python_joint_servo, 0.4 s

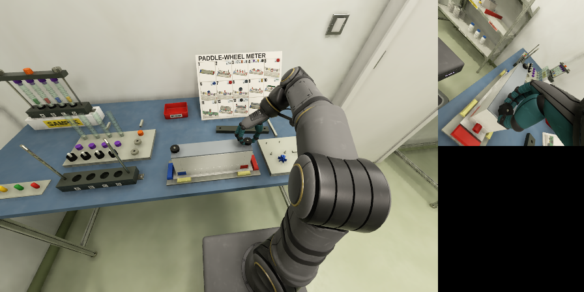R joints -25 2 -43 96 37 93 -108, 392 6 141, 1 -1 -100, 3 100 -1, 22, tips 14 22 105, 20 57 105, 5 57 105. Torso joints 407. Base. Head -7 47. Camera 18 149 529, 68 -8 -73, -12 -99 0
arm.servo_j([-0.443, 0.043, -0.748, 1.677, 0.643, 1.619, -1.884])
arm.gripper.move(0.022)
arm.move_thumb(0.014, 0.022, 0.105)
arm.move_index(0.020, 0.057, 0.105)
arm.move_middle(0.005, 0.057, 0.105)
torso.move(0.407)
base.move(0.000, 0.000, 0.000)
head.move(-0.119, 0.822)

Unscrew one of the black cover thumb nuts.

arm.servo_j([-0.440, 0.061, -0.751, 1.666, 0.653, 1.640, -1.903])
arm.gripper.move(0.023)
arm.move_thumb(0.014, 0.021, 0.105)
arm.move_index(0.020, 0.058, 0.105)
arm.move_middle(0.005, 0.058, 0.105)
